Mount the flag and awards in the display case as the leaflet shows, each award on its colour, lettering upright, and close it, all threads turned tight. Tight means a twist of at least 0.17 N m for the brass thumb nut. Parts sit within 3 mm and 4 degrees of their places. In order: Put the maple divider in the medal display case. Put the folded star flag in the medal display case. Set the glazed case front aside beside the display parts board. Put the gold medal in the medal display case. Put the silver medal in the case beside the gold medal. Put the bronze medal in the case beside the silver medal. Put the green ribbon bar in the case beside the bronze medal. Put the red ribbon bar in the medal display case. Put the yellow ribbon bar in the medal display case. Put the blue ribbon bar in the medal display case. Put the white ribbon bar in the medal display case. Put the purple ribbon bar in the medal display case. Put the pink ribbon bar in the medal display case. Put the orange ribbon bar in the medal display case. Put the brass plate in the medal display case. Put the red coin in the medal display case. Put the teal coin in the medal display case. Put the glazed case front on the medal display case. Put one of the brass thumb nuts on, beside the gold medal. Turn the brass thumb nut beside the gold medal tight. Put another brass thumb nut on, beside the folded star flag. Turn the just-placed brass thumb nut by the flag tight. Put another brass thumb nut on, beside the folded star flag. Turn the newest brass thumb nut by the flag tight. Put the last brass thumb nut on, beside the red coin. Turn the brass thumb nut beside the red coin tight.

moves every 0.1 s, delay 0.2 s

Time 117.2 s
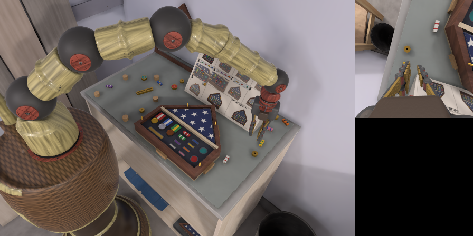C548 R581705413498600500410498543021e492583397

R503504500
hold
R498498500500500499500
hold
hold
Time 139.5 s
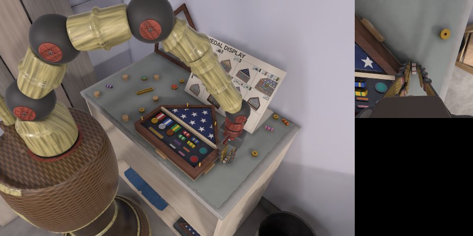C548 R547718392500600500581500442021e481567387

hold
hold
hold
R499497500500500500496
R499490500
R499480499500501500500
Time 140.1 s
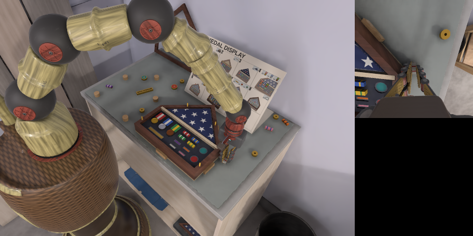C548 R547717392500600500582500442012e481568387

R498464498500508500500
R495454497499516500500
R486454498499529500500
R475462501499539501500
R460477506499545501500
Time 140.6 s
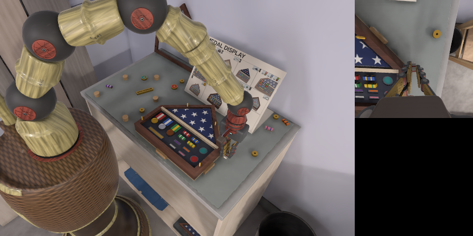C548 R547706392500600500575500434012e476559386

R448488511499546501500
R436500515499545501500
R431504518499545501500
R429510518499545501500
R433512516499544501500
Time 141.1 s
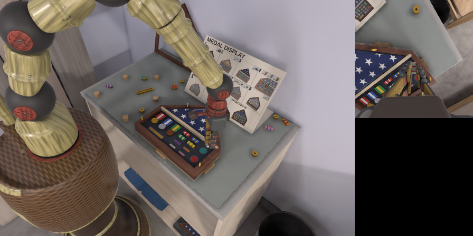C548 R527696396499600498511498401012e461546389

R443512512499540501500
R457511508499535501500
R472508504500526500500
R483505501500518500500
R492501500500509500500
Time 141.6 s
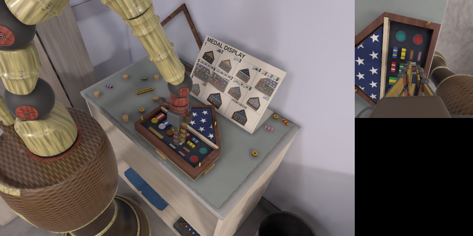C548 R497702403497600496443495418012e450541394

hold
hold
R499498499500500500500
hold
hold
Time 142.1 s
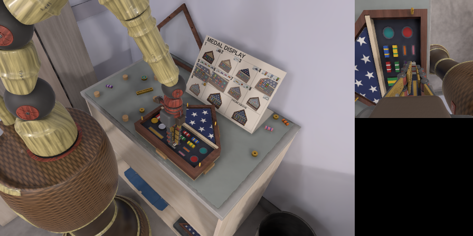C548 R492703404496600496430495429012e449542395

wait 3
R498501500
R498503499
R498505499
R499506500
R499506500
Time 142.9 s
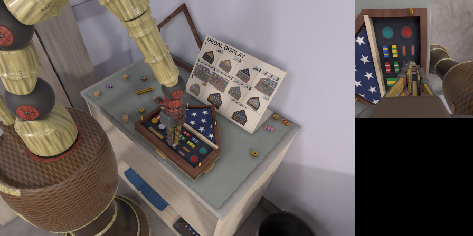C548 R492704404496600496430495429012e450542395

R499505500
R499502500
R498501500
hold
hold
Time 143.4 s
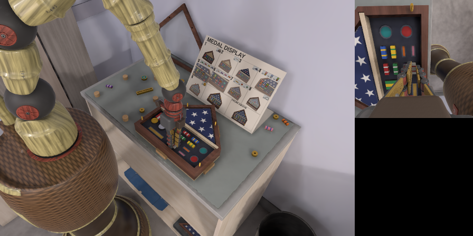C548 R492707404496600496430495429012e452544395

R498499500
hold
hold
R498499500500501500510
R498499500500501500505
R498499500500500500500
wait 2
